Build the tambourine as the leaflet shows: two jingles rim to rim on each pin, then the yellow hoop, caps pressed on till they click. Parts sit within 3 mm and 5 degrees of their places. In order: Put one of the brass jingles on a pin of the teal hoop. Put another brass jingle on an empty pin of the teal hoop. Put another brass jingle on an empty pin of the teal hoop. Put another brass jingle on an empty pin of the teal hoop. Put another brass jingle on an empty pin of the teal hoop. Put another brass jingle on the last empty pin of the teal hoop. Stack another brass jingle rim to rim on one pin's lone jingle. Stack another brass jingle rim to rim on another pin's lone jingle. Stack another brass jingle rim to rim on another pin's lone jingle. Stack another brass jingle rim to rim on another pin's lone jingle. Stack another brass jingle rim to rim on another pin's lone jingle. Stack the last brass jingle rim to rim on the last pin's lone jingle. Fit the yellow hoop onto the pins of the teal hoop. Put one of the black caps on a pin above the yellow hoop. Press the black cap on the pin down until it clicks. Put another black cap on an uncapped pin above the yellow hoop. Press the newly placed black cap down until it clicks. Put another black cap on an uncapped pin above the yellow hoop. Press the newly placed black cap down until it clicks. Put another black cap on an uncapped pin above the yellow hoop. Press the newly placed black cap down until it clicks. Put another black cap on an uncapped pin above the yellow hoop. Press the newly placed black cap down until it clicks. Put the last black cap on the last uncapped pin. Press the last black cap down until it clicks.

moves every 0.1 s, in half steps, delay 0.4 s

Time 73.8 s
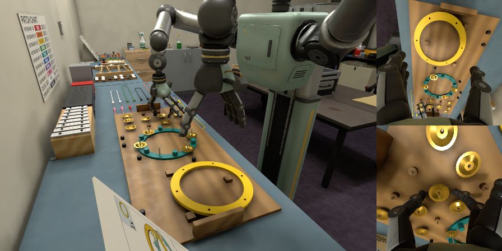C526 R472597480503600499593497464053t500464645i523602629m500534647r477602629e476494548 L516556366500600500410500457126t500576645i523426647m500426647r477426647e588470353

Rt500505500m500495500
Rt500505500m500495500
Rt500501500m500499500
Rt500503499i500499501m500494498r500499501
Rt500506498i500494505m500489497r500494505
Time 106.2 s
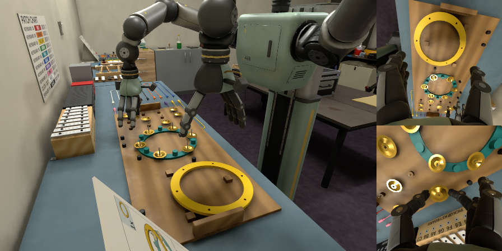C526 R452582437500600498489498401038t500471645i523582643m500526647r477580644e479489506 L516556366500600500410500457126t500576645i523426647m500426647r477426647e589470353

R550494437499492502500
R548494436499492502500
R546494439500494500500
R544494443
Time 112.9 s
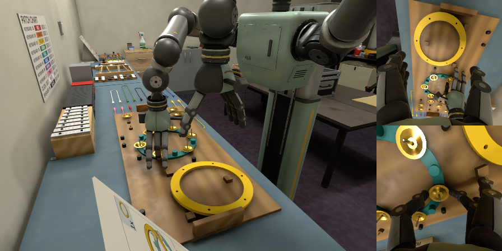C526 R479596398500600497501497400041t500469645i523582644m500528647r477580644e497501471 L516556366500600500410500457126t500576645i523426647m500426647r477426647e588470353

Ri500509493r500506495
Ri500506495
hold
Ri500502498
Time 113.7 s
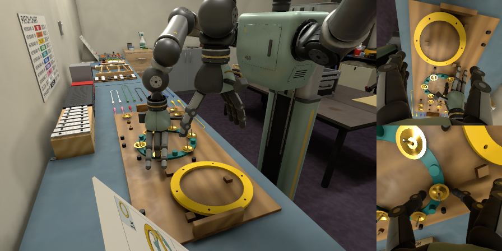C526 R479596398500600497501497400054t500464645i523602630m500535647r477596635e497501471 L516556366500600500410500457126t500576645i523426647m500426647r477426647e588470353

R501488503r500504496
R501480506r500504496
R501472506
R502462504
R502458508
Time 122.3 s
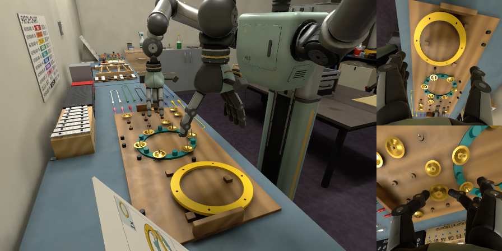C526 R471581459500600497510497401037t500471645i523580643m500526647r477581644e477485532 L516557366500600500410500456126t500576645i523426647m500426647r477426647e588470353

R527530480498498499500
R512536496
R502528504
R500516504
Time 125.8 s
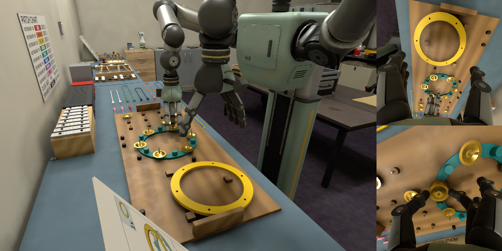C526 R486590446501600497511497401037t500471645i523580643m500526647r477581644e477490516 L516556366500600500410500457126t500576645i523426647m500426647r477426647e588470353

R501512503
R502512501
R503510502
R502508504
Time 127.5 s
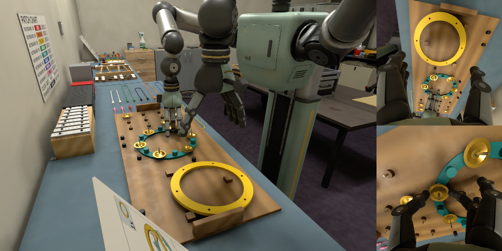C526 R486596446501600497511497401037t500471645i523580643m500526647r477581644e476493515 L516556366500600500410500457126t500576645i523426647m500426647r477426647e589470353

Rt500496500m500503500
Rt500492500i500507496m500508500r500507496
Rt500494500i500512493r500513492
Ri500517489m500505500r500516489
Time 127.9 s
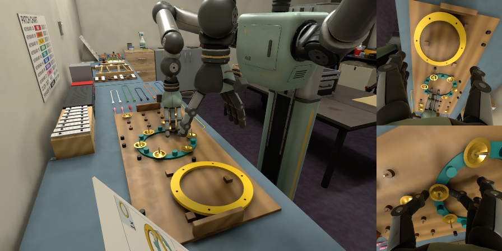C526 R486596446501600497511497401040t500470645i523580643m500528647r477582644e476493515 L516556366500600500410500457126t500576645i523426647m500426647r477426647e589470353

Ri500514491r500512491
Ri500510493r500510492
Ri500507495
hold
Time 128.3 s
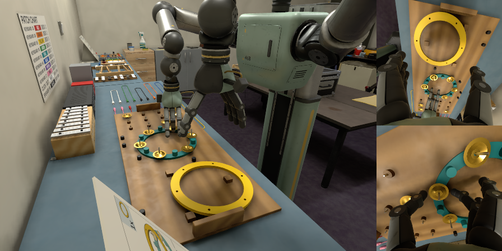C526 R486596446501600497511497401051t500465645i523585641m500533647r477587641e476493515 L516556366500600500410500457126t500576645i523426647m500426647r477426647e588470353

Rr500502498
hold
hold
hold
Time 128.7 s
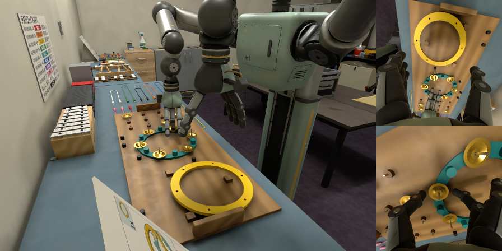C526 R486596446501600497511497401054t500463645i523600631m500535647r477600631e476493515 L516556366500600500410500457126t500576645i523426647m500426647r477426647e588470353

hold
R501494503
R501490503
R501488503
R501486503
R501484503e504486498
R502482501
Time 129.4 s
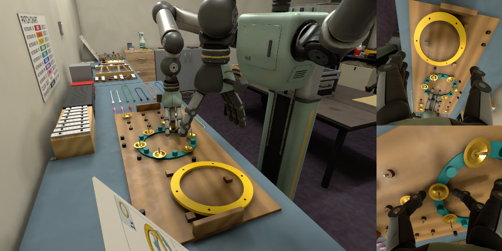C526 R486595446501600497511497401054t500463645i523602629m500535647r477602629e476493516 L516556366500600500410500457126t500576645i523426647m500426647r477426647e588470353

R502480501
R501480503500496500500
R500480504500488500500
R501478506500478500500
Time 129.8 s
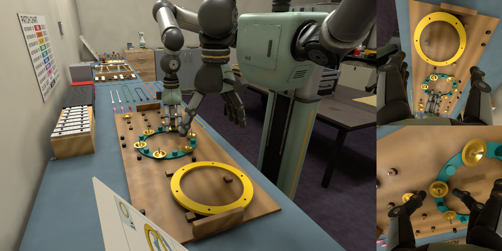C526 R486593447500600497511497401054t500463645i523602629m500535647r477602629e476491516 L516556366500600500410500457126t500576645i523426647m500426647r477426647e588470353

R499478509500472500500
R497480512500470500500
R493486519500470500500
R489492524500470500500
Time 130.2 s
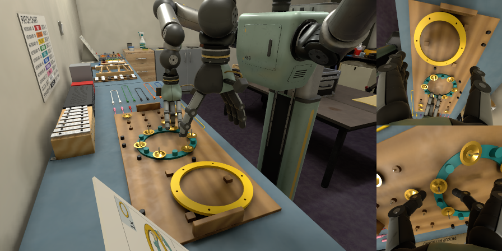C526 R486589447501600497515497401054t500463645i523602629m500535647r477602629e477488517 L516557366500600500410500457126t500576645i523426647m500426647r477426647e588470353

R490496527500468500500
R490498527500468500500
R487498527500468500500e503490518
R488498526500466500500e504488517
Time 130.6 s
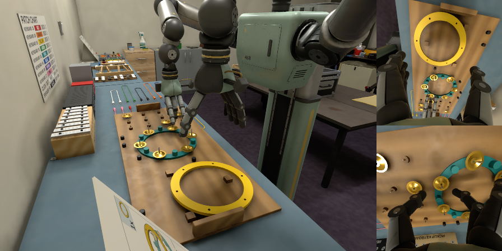C526 R485585449501600497536497407054t500463645i523602629m500535647r477602629e478485520 L516556366500600500410500457126t500576645i523426647m500426647r477426647e588470353

R488498526500466500500
R487500527500468500500
R487500527500468500500
R488500526500468500500
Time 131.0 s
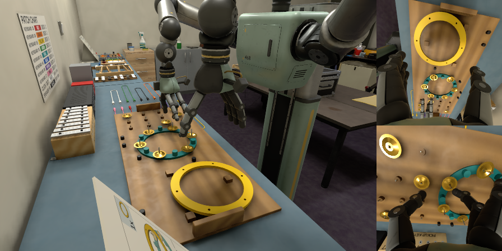C526 R483584454502600497554497416054t500463645i523602629m500535647r477602629e478484525 L516556366500600500410500457126t500576645i523426647m500426647r477426647e588470353

R492504523500468500500
R494512520500468500500
R495518516499470502500
R498522511499472502500
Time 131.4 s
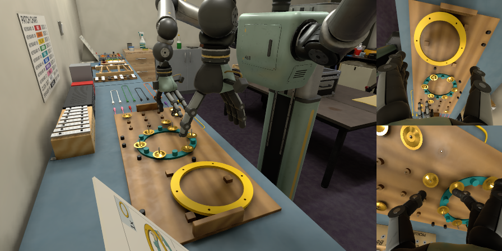C526 R479584460503600498576497435054t500463645i523602629m500535647r477602629e478482530 L516556366500600500410500457126t500576645i523426647m500426647r477426647e588470353

R501524506500476500500
R502522501500482500500e498506484
R502520501
R501518503
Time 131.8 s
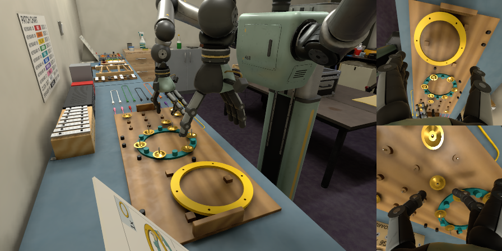C526 R477587464503600498589497455054t500463645i523602629m500535647r477602629e478483533 L516556366500600500410500457126t500576645i523426647m500426647r477426647e588470353

R502516501500500500500
R502516501
R502514501
R502510501
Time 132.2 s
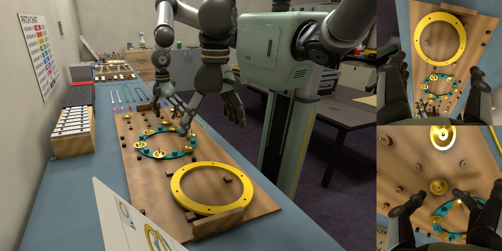C526 R477592464503600499594497467054t500463645i523602629m500535647r477602629e477485531 L516557366500600500410500457126t500576645i523426647m500426647r477426647e588470353

R503508502
R503506502
R502504501
R502502501
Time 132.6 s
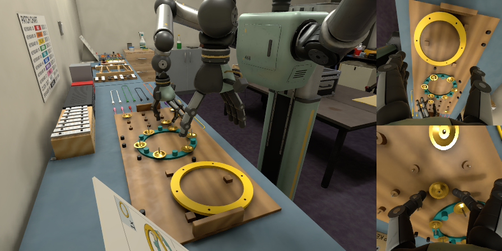C526 R478596464503600499594497467054t500463645i523602629m500535647r477602629e476487530 L516556366500600500410500457126t500576645i523426647m500426647r477426647e588470353

hold
hold
hold
hold
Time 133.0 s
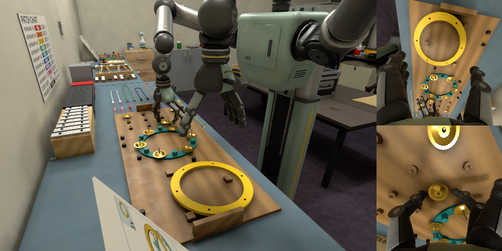C526 R478597464503600499594497467054t500463645i523602629m500535647r477602629e476488530 L516556366500600500410500457126t500576645i523426647m500426647r477426647e588470353

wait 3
Rt500504500m500496500
Rt500505500m500495500
Rt500505500m500494500
Rt500505500m500494500
Rt500505500m500494500
Rt500505500m500494500
Rt500502499m500497499
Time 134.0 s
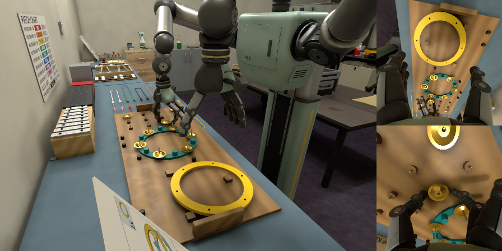C526 R478598464503600499594497467048t500466645i523602629m500532647r477602629e476488530 L516556366500600500410500457126t500576645i523426647m500426647r477426647e588470353

Rt500504499i500497502m500493498r500498502
Rt500506498i500494505m500490497r500495504
Ri500494505r500494505
Rt500507499i500494505r500494505
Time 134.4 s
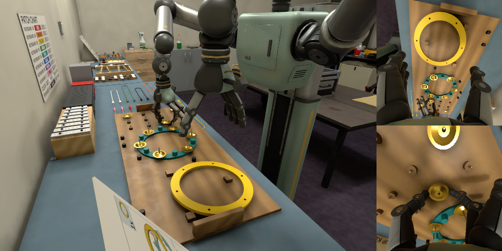C526 R478598464503600499594497467040t500470645i523602629m500527647r477602629e476488530 L516556366500600500410500457126t500576645i523426647m500426647r477426647e588470353

Ri500494505r500494505
Ri500493505r500493505
Ri500493504m500490498r500493504
Ri500494504r500493504
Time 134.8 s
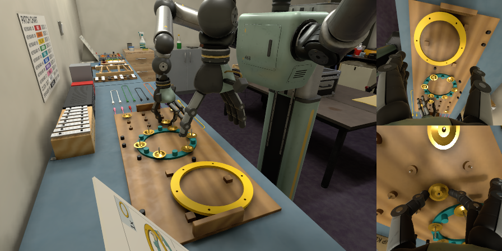C526 R478598464503600499594497467038t500470645i523597634m500526647r477598633e476488530 L516556366500600500410500457126t500576645i523426647m500426647r477426647e588470353

Ri500494504r500493504
R499496502i500493504
Ri500496502r500495503
R501494503r500495503
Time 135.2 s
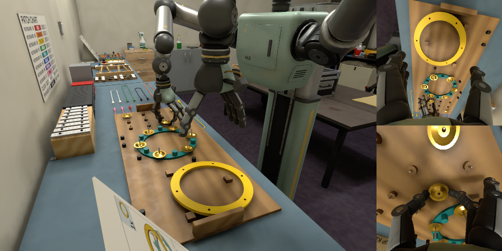C526 R478598464503600499594497467038t500471645i523589639m500526647r477590638e476488530 L516556366500600500410500457126t500576645i523426647m500426647r477426647e588470353

R503492502i500498501r500495503
R502490501
R502488501
R502482501
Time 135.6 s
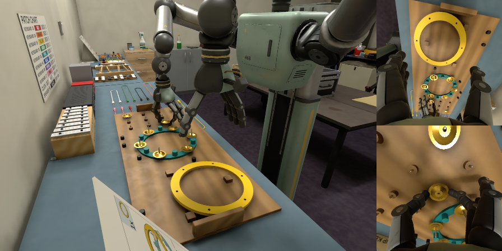C526 R477597464503600499594497467038t500471645i523583643m500526647r477584642e476488530 L516556366500600500410500457126t500576645i523426647m500426647r477426647e588470353

R503472499
R503460499
R500450493500504500500
R491446480500510500500e513470487
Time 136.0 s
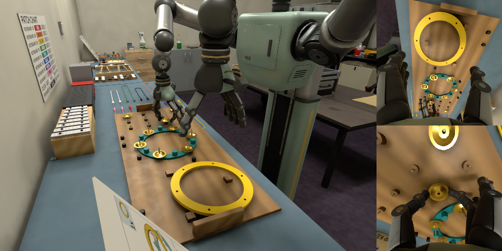C526 R478595464503600499594497467038t500471645i523581644m500526647r477580644e476487530 L516556366500600500410500457126t500576645i523426647m500426647r477426647e588470353

R482456462500516500500
R469474444500520500500
R464486434500520500500
R460488429500520500500
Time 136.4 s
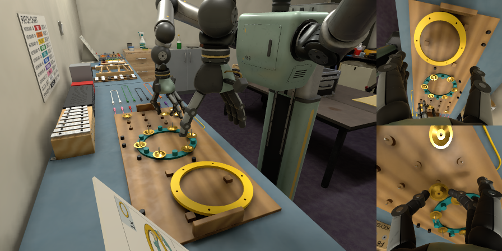C526 R478588463503600499594497466038t500471645i523581644m500526647r477580644e478483531 L516556366500600500410500457126t500576645i523426647m500426647r477426647e588470353

R461488432500518500500
R465494440500514500500
R474508455499510502500
R487530475
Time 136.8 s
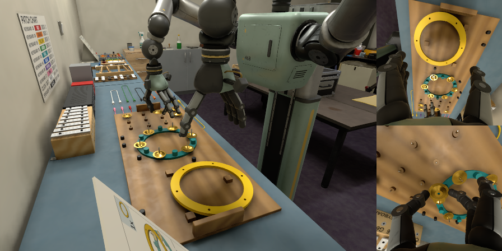C526 R470581450503600499588497452038t500471645i523581644m500526647r477580644e479481522 L516556366500600500410500456126t500576645i523426647m500426647r477426647e588470353

R495536492
R499530502
R501516503
hold
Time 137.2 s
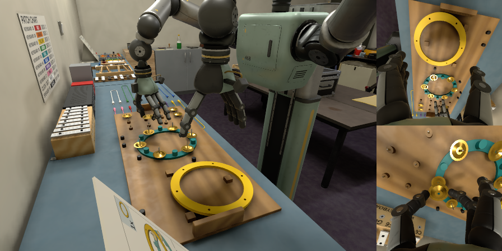C526 R463582438503600499583497444038t500471645i523581644m500526647r477580644e481483509 L516557366500600500410500457126t500576645i523426647m500426647r477426647e588470353

R501500503
Re504496493
hold
hold
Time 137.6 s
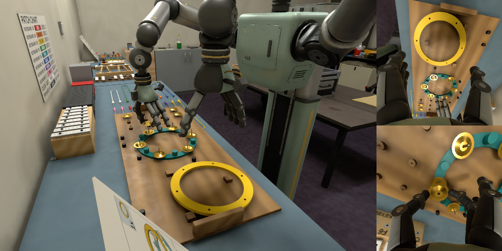C526 R463587437503600498583497444038t500471645i523581644m500526647r477580644e480487506 L516556366500600500410500457126t500576645i523426647m500426647r477426647e589470353

hold
hold
hold
hold
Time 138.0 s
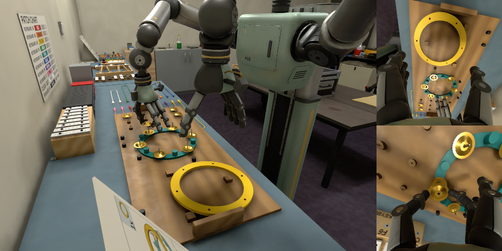C526 R463587437503600498583497444038t500471645i523581644m500526647r477580644e480487506 L516556366500600500410500456126t500576645i523426647m500426647r477426647e589471353

R503500502
R503504502
R503506502
R502506501
R502504501
R502502501
R501502503
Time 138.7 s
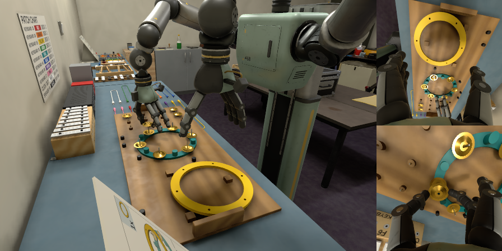C526 R463588437503600498583497444038t500471645i523581644m500526647r477580644e480487506 L516556366500600500410500457126t500576645i523426647m500426647r477426647e589470353

R501502503
hold
hold
hold
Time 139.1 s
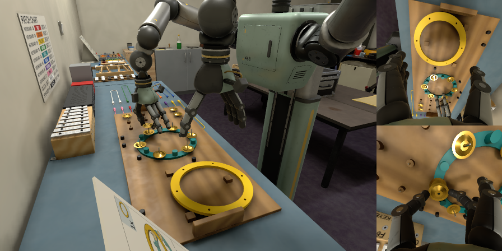C526 R463589437503600498583497444038t500471645i523581644m500526647r477580644e480488506 L516556366500600500410500457126t500576645i523426647m500426647r477426647e589470353

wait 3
R502500504
R502502504
R501502503
R501504503
R501504503
R502506504
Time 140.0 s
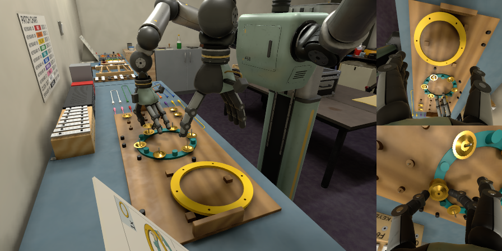C526 R463590437503600498583497444038t500471645i523581644m500526647r477580644e480488506 L516556366500600500410500457126t500576645i523426647m500426647r477426647e589470353

R503508502
R503512502
R502512501
R501512503
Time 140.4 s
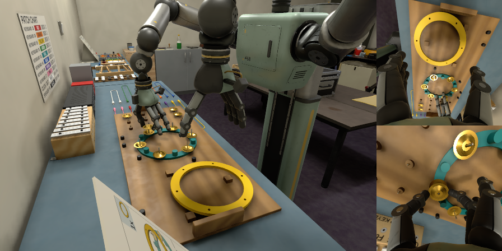C526 R463591437503600498583497444038t500471645i523581644m500526647r477580644e480489506 L516556366500600500410500457126t500576645i523426647m500426647r477426647e589470353

R501510503
R501508503
R501504503
hold
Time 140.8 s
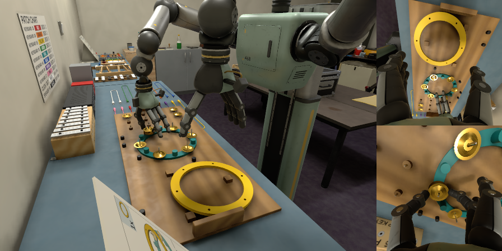C526 R463594437503600498583497444038t500470645i523581644m500526647r477580644e479490505 L516556366500600500410500457126t500576645i523426647m500426647r477426647e589470353

R501500503
hold
hold
hold
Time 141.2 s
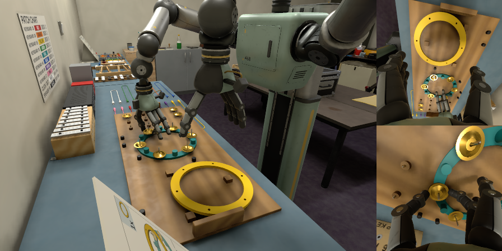C526 R463595437503600498583497444038t500470645i523581644m500526647r477580644e479491505 L516556366500600500410500457126t500576645i523426647m500426647r477426647e589470353

Rt500503499m500495499
Rt500499500m500499500
Rm500501500
Rt500499500
Rt500499500m500501500
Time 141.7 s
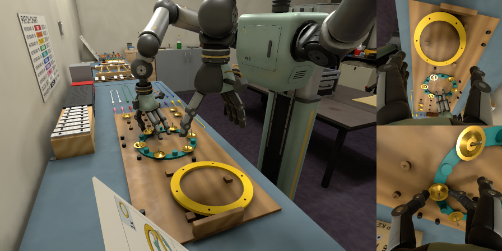C526 R463596437503600498583497444038t500471645i523581644m500526647r477580644e479492505 L516556366500600500410500457126t500576645i523426647m500426647r477426647e589470353

Rm500501500
Rt500495500i500501499m500505500r500501499
Rt500493500i500511493m500508500r500512493
Rt500495500i500514492r500516491
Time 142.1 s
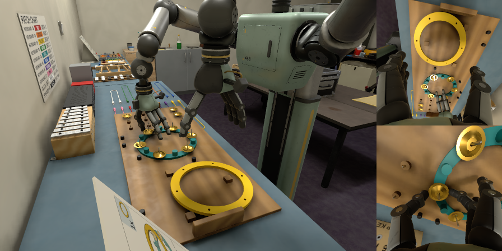C526 R463596437503600498583497444041t500469645i523581644m500528647r477580644e479492505 L516556366500600500410500457126t500576645i523426647m500426647r477426647e589470353

Ri500516490r500516490
Ri500512491m500501500r500512491
hold
Rr500503497
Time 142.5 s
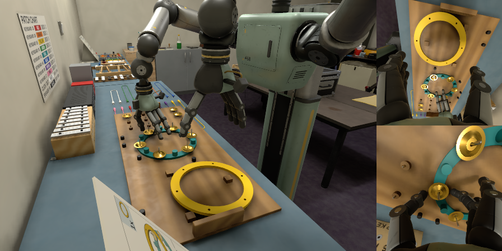C526 R463596437503600498583497444050t500465645i523586641m500532647r477585641e479492505 L516556366500600500410500457126t500576645i523426647m500426647r477426647e589470353

Ri500503498
Ri500502498r500504497
Ri500504496
Ri500504496
R502496501r500504496
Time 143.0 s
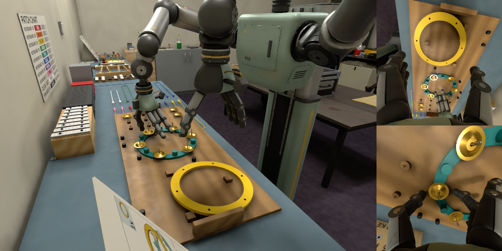C526 R463596437503600498583497444054t500464645i523597634m500535647r477596635e479492505 L516556366500600500410500457126t500576645i523426647m500426647r477426647e589470353

R502490501r500504496
R502478501
R501468503r500503498
R505458508
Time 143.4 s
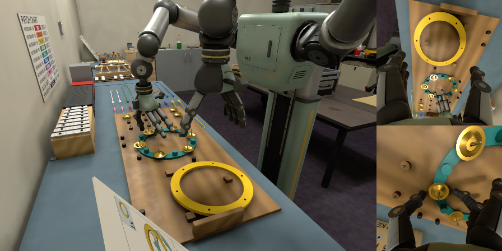C526 R463596437503600498583497444054t500464645i523601630m500535647r477599633e479492505 L516556366500600500410500457126t500576645i523426647m500426647r477426647e589470353

R509452515r500504496
R517460530500496500500
R524480551500492500500
R533496567500488500500e494484558
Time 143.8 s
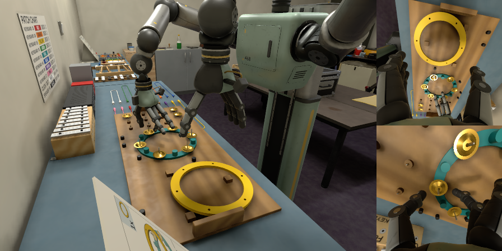C526 R463591437502600498583497444054t500464645i523602629m500535647r477599632e479489506 L516556366500600500410500457126t500576645i523426647m500426647r477426647e589470353

R539500573500486500500e494484561
R541500576501486498500e497490564
R542500579501486498500e498494565
R543502580501484498500e501496569
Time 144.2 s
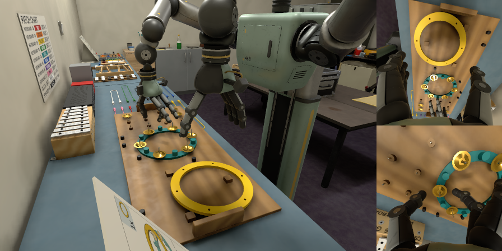C526 R467584445502600498585497447054t500464645i523602629m500535647r477602629e479484513 L516557366500600500410500457126t500576645i523426647m500426647r477426647e589470353

R543500578500484500500e504496567
R545500579500484500500
R543500578500486500500
R539502573501486498500
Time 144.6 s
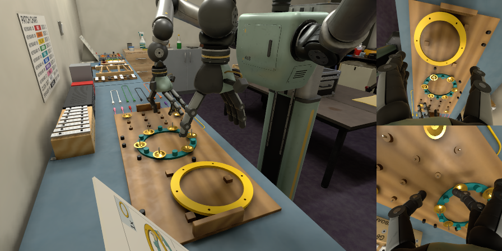C526 R475585460503600499590497456054t500464645i523602629m500535647r477602629e479481529 L516557366500600500410500457126t500576645i523426647m500426647r477426647e588470353

R536506566501488498500
R525520547500492500500
R511540524e493518503
R503548507e485528486
